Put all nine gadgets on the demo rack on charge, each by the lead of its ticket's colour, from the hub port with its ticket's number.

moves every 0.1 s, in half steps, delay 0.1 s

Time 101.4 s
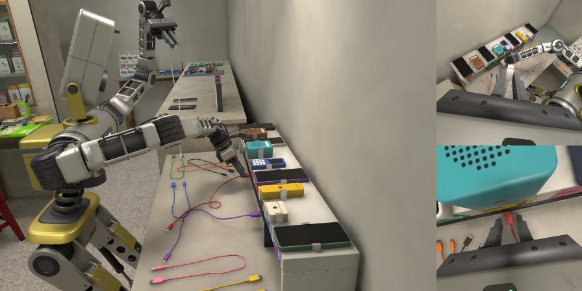C521 R513636521549587503505500400030e460568455 L457522569552565444426501433015e414556609

R445454499500482500500
R439462501499470498500
R439472501499464498500e499462458
R444482502500462500500
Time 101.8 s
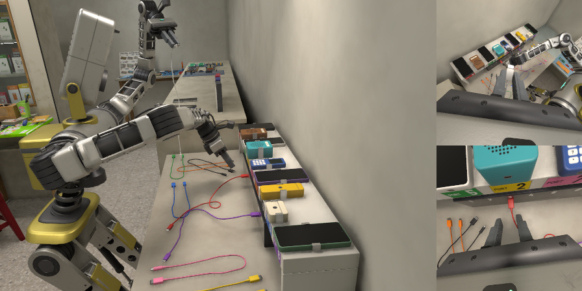C521 R501627521548587512524500403030e460559447 L457522569552565444426501433015e413556609

R448488503500462500500
R450490502500462500500
R453494503500462500500
R453498503500462500500e501492470
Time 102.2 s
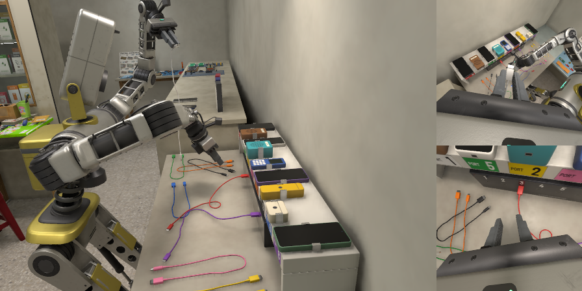C521 R489625522542587527553500415030e460557439 L457522569552565444426501433015e414556609

R449502504500462500500
R446502503500464500500
R446504508500464500500
R448506509500462500500
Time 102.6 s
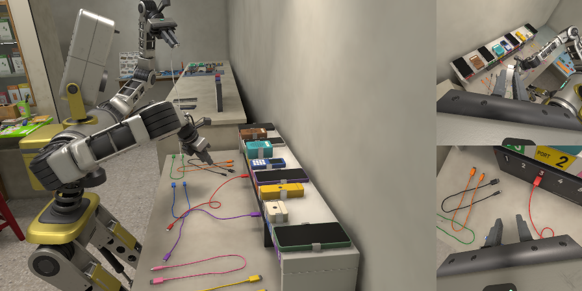C521 R479625523535586536572500430030e460556435 L457522569552565444426501433015e413556609

R448508509501462502500
R451510506501462502500e503506489
R450514508500462500500
R450516508500462500500
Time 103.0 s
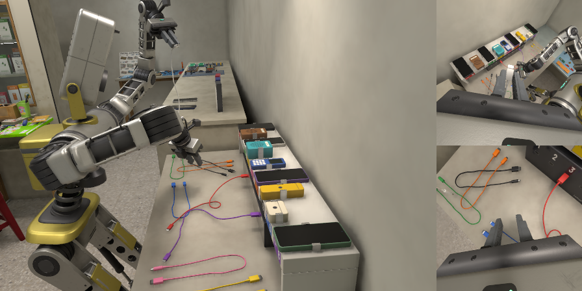C521 R467628525522586545590500456030e461558432 L457522569552565444426501433015e413556609

R451516510500462500500
R453518511500462500500
R452524514500462500500
R451528512500462500500
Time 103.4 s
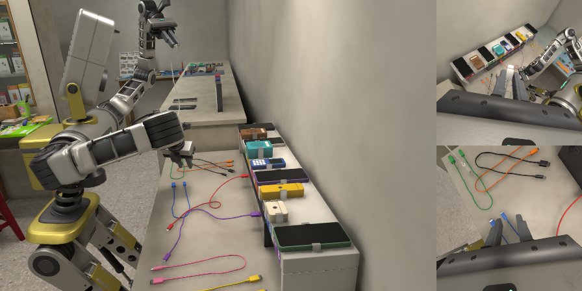C521 R457632528509586550599500483030e462562433 L457522569552565444426501433015e413556609

R451532512500462500500
R453534511500462500500
R458536512500466500500e504526520
R466534511500472500500
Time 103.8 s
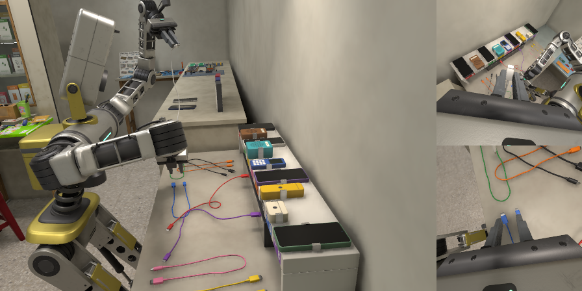C521 R447639531496586550600499509030e464568436 L457522569552565444426501433015e413556609

R478526509500480500500
R487518506500488500500
R494508502500494500500
hold
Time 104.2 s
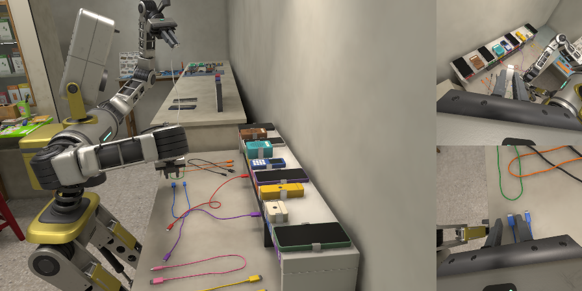C521 R445643532492586550598500518030e464572438 L457522569552565444426501433015e413556609

hold
hold
R500504500
R500510500
R502520499
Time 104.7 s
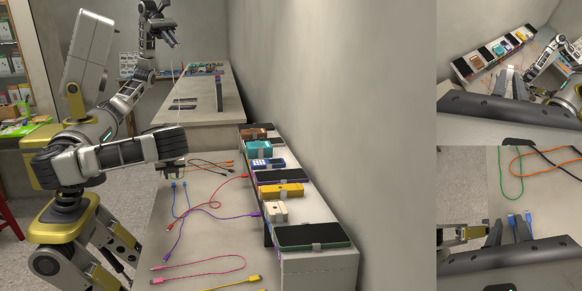C521 R445643532492586550598500517030e464572438 L457522569552565444426501433015e413556609

R502528499
R502532499
R500530500498502501500
R502522499
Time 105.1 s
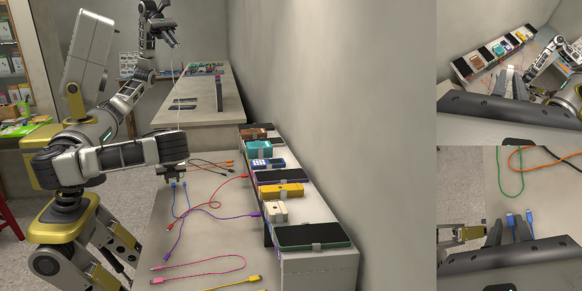C521 R445650532492587549599500517030e464576439 L457522569552565444426501433015e413556609

R502514499
hold
R500502500
hold
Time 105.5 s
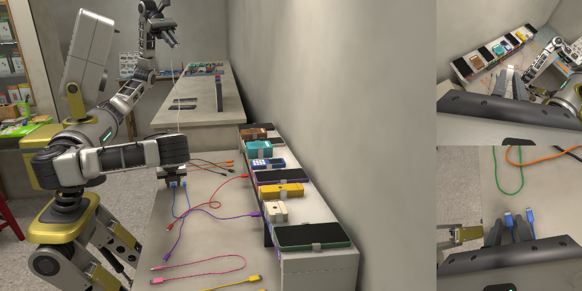C521 R445652532492587549599500517030e465577439 L457522569552565444426501433015e413556609

hold
R501500502
R499502503
hold
R500500500
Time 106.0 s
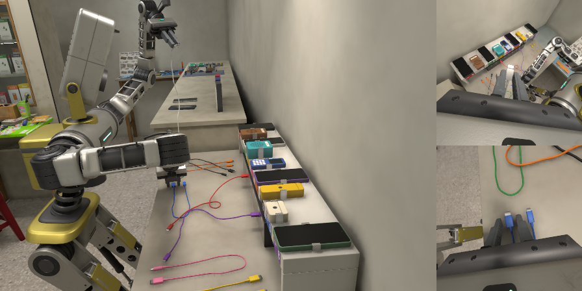C521 R445652532492587549599500517030e464577440 L457522569552565444426501433015e413556609

hold
hold
R500500500500500500470
hold
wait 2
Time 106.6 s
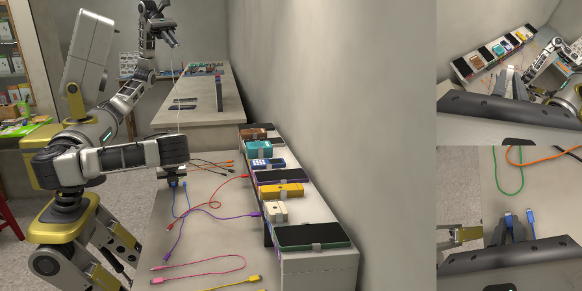C521 R445652532492587549599500517015e464577440 L457522569552565444426501433015e413556609

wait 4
R501496508
R501490516e498492513
R501482534
R503472547
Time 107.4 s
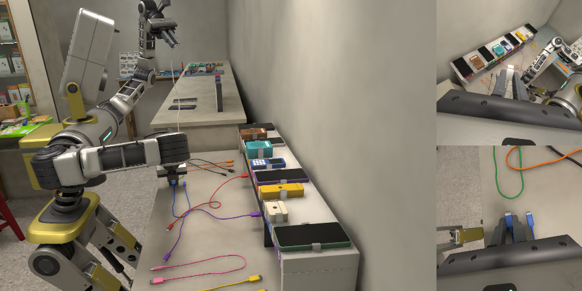C521 R445649537492587549599500517015e464576443 L457522569552565444426501433015e413556609

R504460556503498501500
R507446552
R511434534502502499500
R515426512500504500500e494460502
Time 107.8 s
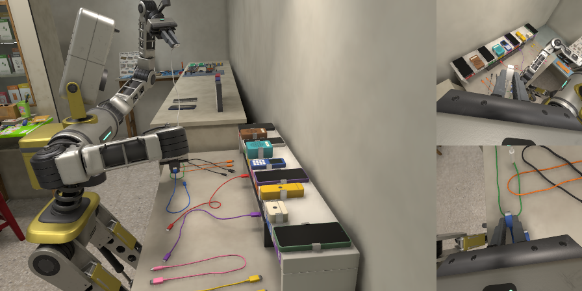C521 R447637546492586550599500516015e463574449 L457522569552565444426501433015e413556609

R518420498500506500500
R521418493500508500500
R522420491500510500500
R522422491500512500500
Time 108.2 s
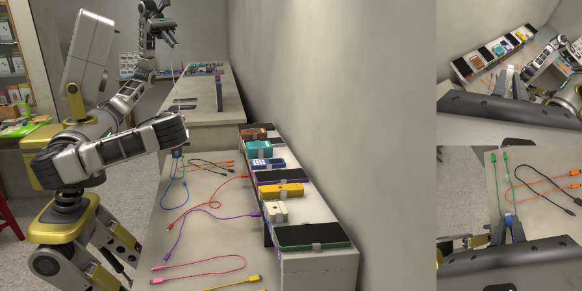C521 R451622545494586550599500511015e462565446 L457522569552565444426501433015e413556609

R527424485500518500500e491454478
R533430478500522500500
R544454468500528500500
R552478459500534500500
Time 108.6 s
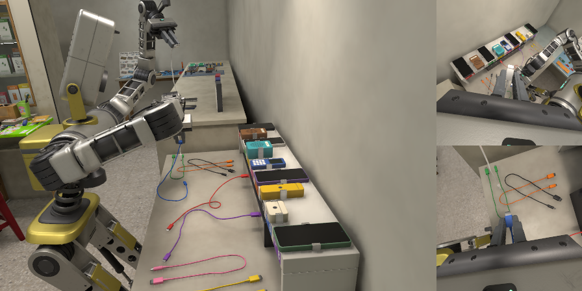C521 R460608539504586550600500492015e460557440 L457522569552565444426501433015e414556609

R551496451500536500500
R546500449500538500500e492474456
R542502444498538501500
R544498441498538501500
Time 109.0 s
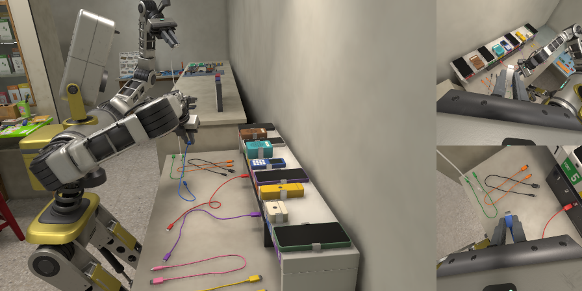C521 R469607527517587547594500465015e458552431 L457522569552565444426501433015e414556609

R545500439500538500500
R546500441500538500500
R543502439500538500500e486480465
R541502440498538501500
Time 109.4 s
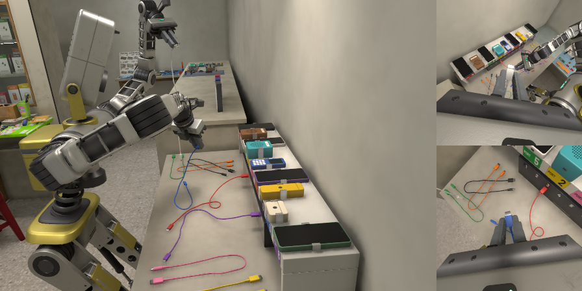C521 R477608516528586542582501443015e456548422 L457522569552565444426501433015e414556609

R544500441500536500500
R544500443500536500500
R547504444498538501500
R546510447498538501500e491490486
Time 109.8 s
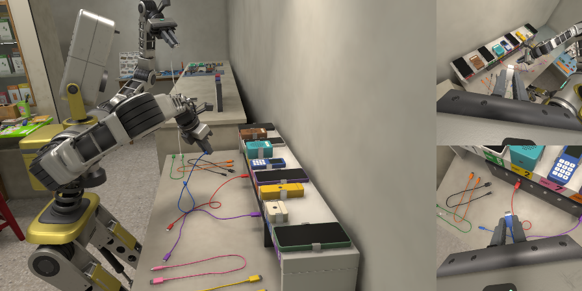C521 R487608503538587532564501423015e454546416 L457522569552565444426501433015e414556609

R546524447500538500500
R544538449500538500500
R545550451498536501500
R544556456499532498500
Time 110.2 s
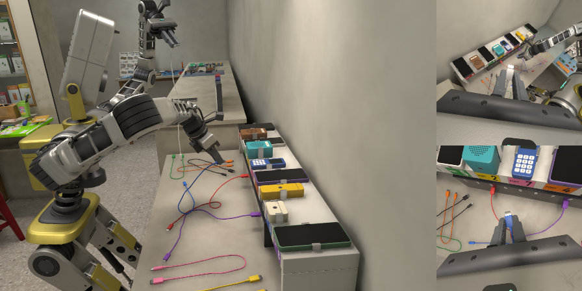C521 R496615492545587520540501408015e454548414 L457522569552565444426501433015e414556609

R544560460499530498500
R543564465500530500500e516526511
R542566473500528500500
R540564482500526500500
